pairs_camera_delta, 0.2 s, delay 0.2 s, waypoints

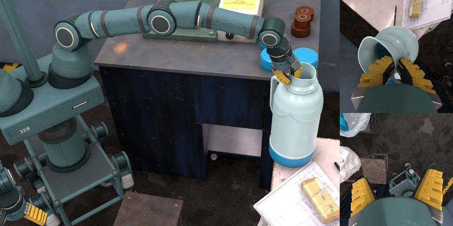R -429 321 1327, 10 70 71, -99 6 9, 87. L 392 -117 1476, 44 64 63, -88 45 15, 4. Camera 1997, -10 -70 -71

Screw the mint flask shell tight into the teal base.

R: position x=+1 y=+0 z=+0 rotation rx=-0.2 ry=-0.7 rz=-0.5 | L: position x=+1 y=+4 z=+20 rotation rx=+6.9 ry=+11.4 rz=+12.2 grip=-4
